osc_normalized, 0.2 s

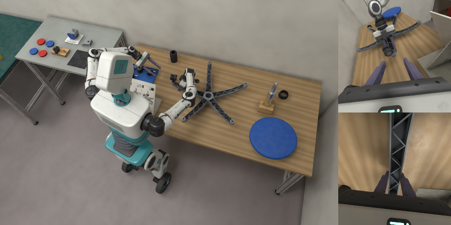R 593 -52 49, -2 34 -94, -100 -8 -1, 38. L 559 136 190, 9 -79 -60, -98 4 -19, 66. Base. Camera -418 -763 1806, 38 33 -87, 53 -84 -9

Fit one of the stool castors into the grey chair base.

[0.000, 0.000, 0.000, 0.000, 0.000, 0.000, -0.10, -0.017, 0.092, -0.014, 0.063, -0.168, -0.123, -0.04, 0.000, 0.000, 0.000]
